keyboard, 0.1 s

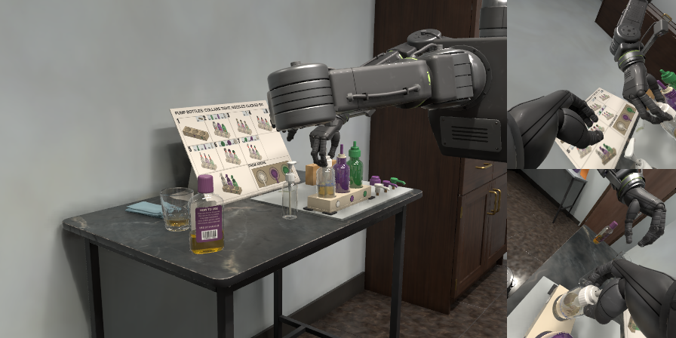R 191 260 1354, 0 100 2, -75 1 -66, 23, tips 4 22 103, 21 55 104, 5 60 104, -9 34 51, -18 34 46. L 85 174 1280, -8 77 64, 9 64 -76, 14, tips 13 -26 105, 17 -53 105, 4 -53 106, -11 -53 102, -23 -55 92. Base. Camera 397, 0 20 98, 100 1 0

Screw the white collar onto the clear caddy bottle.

R> a1 e8 x15 thumb 1 -8 5 index 1 4 2 middle -1 3 2 L> s1
